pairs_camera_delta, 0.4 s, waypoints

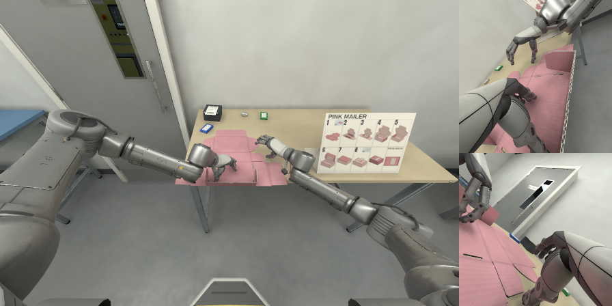R 184 -18 849, -35 13 93, -56 -83 -10, 79, tips 11 3 134, 25 99 135, 7 98 135, -12 99 131. L -17 107 758, 0 71 71, -72 49 -49, 104, tips 9 10 133, 24 -108 136, 6 -112 136, -11 -113 132. Base. Head 0 45. Camera 638, 0 -70 -71

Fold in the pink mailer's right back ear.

R: position x=+0 y=+0 z=+0 grip=+1 thumb thumb_x=+0 thumb_y=+0 thumb_z=+0 index index_x=+0 index_y=+0 index_z=+0 middle middle_x=+0 middle_y=-1 middle_z=+0 ring ring_x=+0 ring_y=+0 ring_z=+0 | L: position x=+1 y=+9 z=+6 rotation rx=+8.9 ry=-0.5 rz=-0.2 thumb thumb_x=+0 thumb_y=+0 thumb_z=+0 index index_x=+0 index_y=-5 index_z=-2 middle middle_x=+0 middle_y=+0 middle_z=+0 ring ring_x=+0 ring_y=+0 ring_z=+0 | base forward=+0 left=+0 turn_left=+0.0
